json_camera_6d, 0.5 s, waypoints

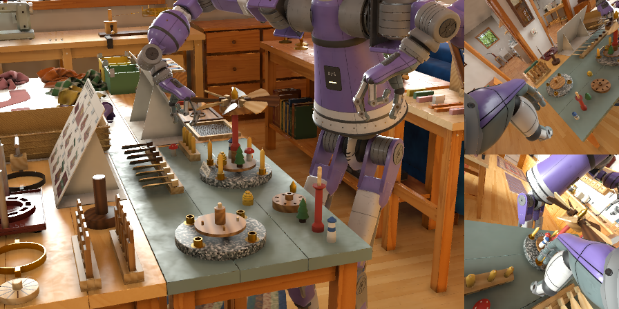R -150 -108 2047, 2 95 32, 91 12 -40, 46, tips 15 16 124, 24 77 126, 7 77 125, -10 40 66. L 317 -89 1406, 1 95 32, 100 -3 5, 44, tips 15 -17 124, 23 -76 125, 6 -76 126, -10 -40 66. Base. Camera 701, -2 -95 -32
{"right": {"position": [-0.150, -0.108, 2.047], "rotation": [0.417, -0.297, 0.859, 0.909, 0.118, -0.400], "gripper": 0.046, "thumb": [0.015, 0.016, 0.124], "index": [0.024, 0.077, 0.126], "middle": [0.007, 0.077, 0.125], "ring": [-0.010, 0.040, 0.066]}, "left": {"position": [0.317, -0.089, 1.406], "rotation": [-0.052, -0.320, 0.946, 0.999, -0.029, 0.045], "gripper": 0.044, "thumb": [0.015, -0.017, 0.124], "index": [0.023, -0.076, 0.125], "middle": [0.006, -0.076, 0.126], "ring": [-0.010, -0.040, 0.066]}, "base": [0.000, 0.000, 0.000]}

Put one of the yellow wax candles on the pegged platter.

{"right": {"position": [-0.132, -0.077, 2.094], "rotation": [0.416, -0.299, 0.859, 0.909, 0.115, -0.400], "gripper": 0.046, "thumb": [0.015, 0.017, 0.124], "index": [0.024, 0.077, 0.126], "middle": [0.007, 0.078, 0.125], "ring": [-0.010, 0.040, 0.066]}, "left": {"position": [0.317, -0.089, 1.406], "rotation": [-0.052, -0.319, 0.946, 0.999, -0.028, 0.046], "gripper": 0.044, "thumb": [0.015, -0.017, 0.124], "index": [0.023, -0.076, 0.126], "middle": [0.006, -0.076, 0.126], "ring": [-0.010, -0.040, 0.065]}, "base": [0.000, 0.000, 0.000]}
